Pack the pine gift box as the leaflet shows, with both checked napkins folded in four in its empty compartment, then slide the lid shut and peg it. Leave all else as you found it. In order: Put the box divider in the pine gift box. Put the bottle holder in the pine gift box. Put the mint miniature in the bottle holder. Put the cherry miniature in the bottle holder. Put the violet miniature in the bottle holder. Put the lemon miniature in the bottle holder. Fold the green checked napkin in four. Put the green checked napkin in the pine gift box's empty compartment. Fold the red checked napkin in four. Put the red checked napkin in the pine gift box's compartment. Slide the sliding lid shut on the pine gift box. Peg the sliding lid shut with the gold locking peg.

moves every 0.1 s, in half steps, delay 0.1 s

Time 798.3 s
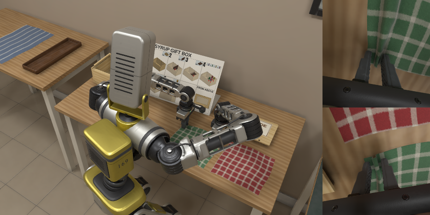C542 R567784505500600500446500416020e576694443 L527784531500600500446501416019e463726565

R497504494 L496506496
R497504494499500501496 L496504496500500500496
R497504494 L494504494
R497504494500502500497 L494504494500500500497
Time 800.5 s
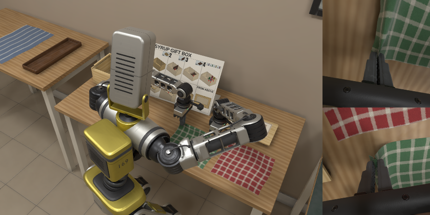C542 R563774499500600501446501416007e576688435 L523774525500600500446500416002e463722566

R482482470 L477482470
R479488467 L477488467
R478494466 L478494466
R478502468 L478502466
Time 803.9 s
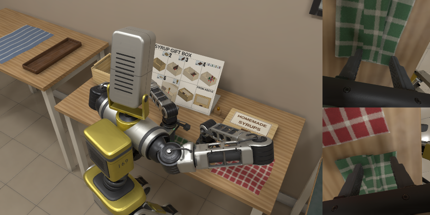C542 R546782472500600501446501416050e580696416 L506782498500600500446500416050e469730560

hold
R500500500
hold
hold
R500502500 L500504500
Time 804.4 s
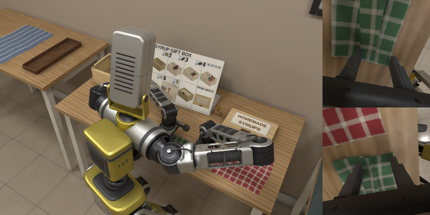C542 R546782471500600500446501416050e580696415 L505782497500600500446500416050e469730560

R500504500 L499508499
R496504496 L496506493
R493502490 L493502490
R490500484 L492500486
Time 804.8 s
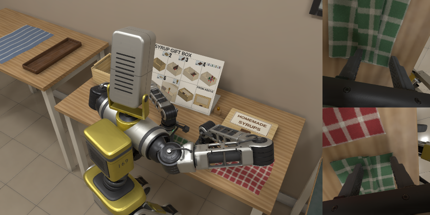C542 R545783471500600500446500416050e580696416 L505783496500600500446500416050e469731560

R490498484e502512484 L490500484
R490498484 L490500484
R490500484e499516487 L492500486
R489502486 L490500487
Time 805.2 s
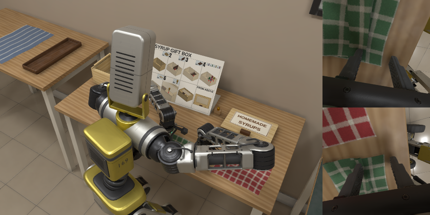C542 R543782467500600500446501416050e580698413 L503783493500600500446500416050e471731558

R490500487 L490500487
R495500491 L495500491
hold
hold
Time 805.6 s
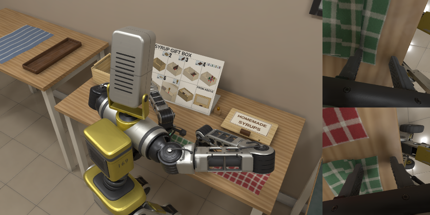C542 R541782465500600501446501416050e580700410 L501783491500600500446500416050e472732557

hold
R510466516 L511466514
R522438534500500500492 L525438534500500500492
R533450554 L536450555
R540478567499500501490 L541478569501500501489
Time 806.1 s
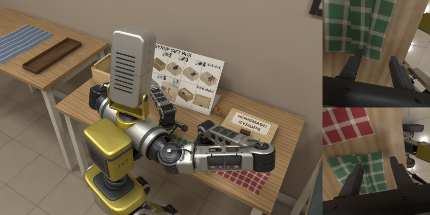C542 R545774470500600501446501416042e580695412 L505775496500600500446500416042e470726560

R537492564 L540492565
R530496552 L531496550
R518498527501500499500 L518498527
hold
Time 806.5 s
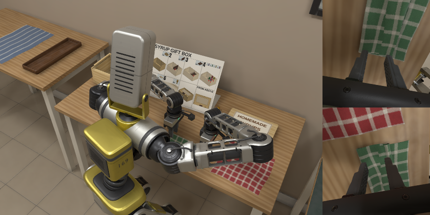C542 R551772481499600500446499416032e580695419 L512773507499600500446500416032e467724563

hold
hold
R507532504500500500496e501508510 L501534504500500500496
R514562509 L503562509
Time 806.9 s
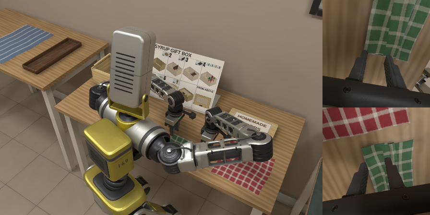C542 R552772482500600500446500416032e580695420 L512773509500600500446500416032e466724564

R511554506 L503552509
R506528500 L503526503
R501516499 L500516500
R501516499 L501516501
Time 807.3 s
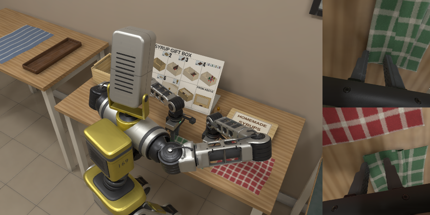C542 R554782484500600500446500416028e580699423 L513783510499600500446500416028e465729563

R500512500 L501510501
R500504500
hold
hold
R499504499500500500496 L500504497500500500496
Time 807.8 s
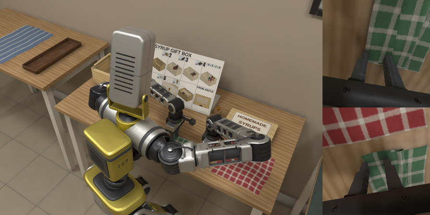C542 R554784483500600500446500416028e580700423 L513784510500600500446500416028e464730563

R500504497500500500490 L499504496500500500490
R499504496 L497504497500500500496
R500502494500500500497 L497504497500500500497
R500502494 L497504494
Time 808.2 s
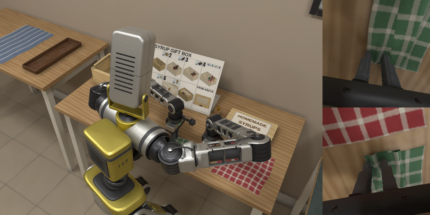C542 R554784483500600500446500416015e580700423 L513784510500600500446500416019e465730563

R499502496500500500497 L497502494500500500490
R499502496 L496502496500500500497
R499504496500500500497 L496504496500500500497
R497502494 L496504496499500501497
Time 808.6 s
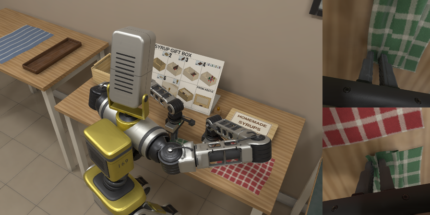C542 R554784482500600500446500416008e580700422 L513784509500600501446501416011e465730563

R497502494500500500497 L496502496
R499502496 L497502497500500500497
R499502496 L497504494
R497502494 L497502494
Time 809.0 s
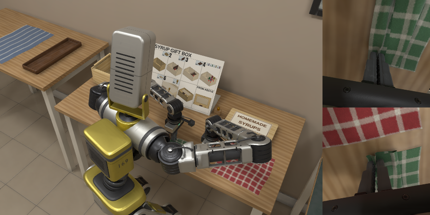C542 R553784482500600500446500416006e580700421 L512784508500600500446500416002e465730563

R497502494 L496502496
hold
hold
hold
R500482497 L500482500e503484503
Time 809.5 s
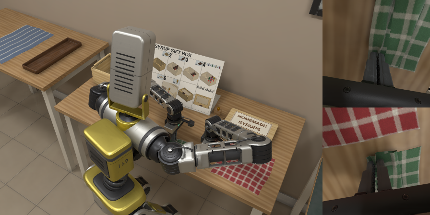C542 R553784481500600500446500416006e580700421 L512784507500600500446501416002e465730562

R502462496 L499462499
R500452497 L499452499
R497452497 L497452497
R496450496 L497450497
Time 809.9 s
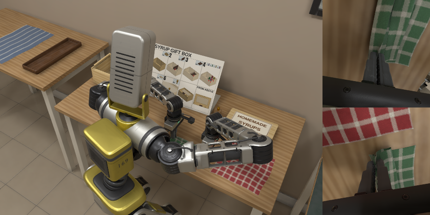C542 R553778480500600500446500416006e580697419 L511778507500600500446500416002e466726563

R494450494 L496452493
R493452493 L495452491
R495454491e493474487 L492454491
R495460491 L493458490
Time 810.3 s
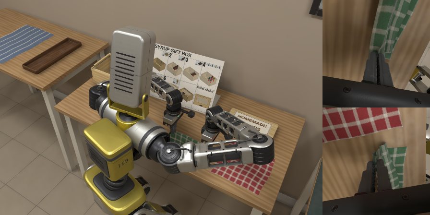C542 R552767479500600501446501416006e579693415 L511767506500600500446500416002e468721563

R493468493 L496466490e510466499
R496482496 L497480494
R499494499
L500500500
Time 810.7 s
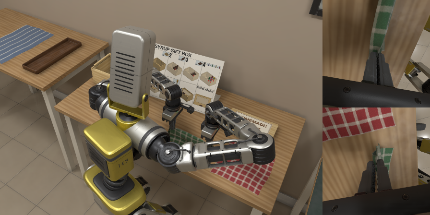C542 R551760478500600500446500416006e578689413 L509760504500600500446500416002e469715563

hold
hold
hold
hold
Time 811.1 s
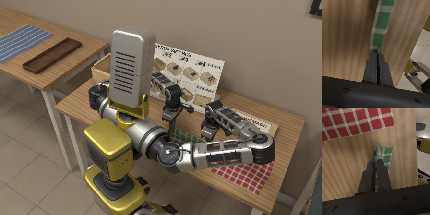C542 R551760478500600500446500416006e578689413 L509760504500600500446500416002e469715563

hold
hold
hold
hold
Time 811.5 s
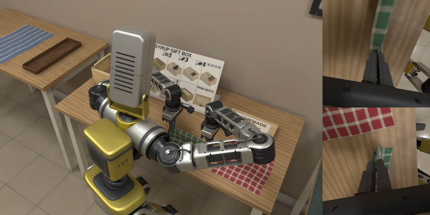C542 R551760478500600500446500416006e578689413 L509760504500600500446500416002e469715563

R497496503 L497500503
R494488506 L496500507
R490480513 L490500513
R484474518 L483500517
R480468522 L478500524
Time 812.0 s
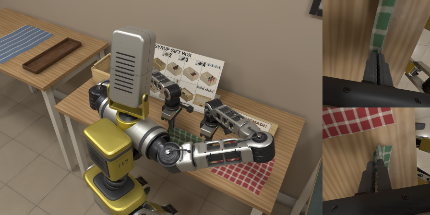C542 R549757479500600500446500416006e578688414 L508760505500600500446500416002e468715564

R475468526 L474500528
R470472532 L470500532
R465478536 L465500533
R464484537e486478552 L464502537
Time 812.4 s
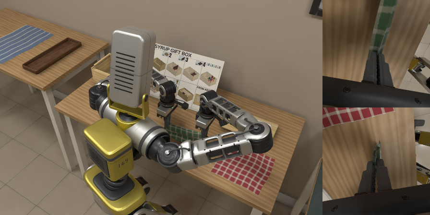C542 R544751485500600500446500416006e577684422 L503760511500600500446500416002e460716568

R462492539 L461502540
R460498539 L461502540
R460502539 L464502540
R464502537 L467500537
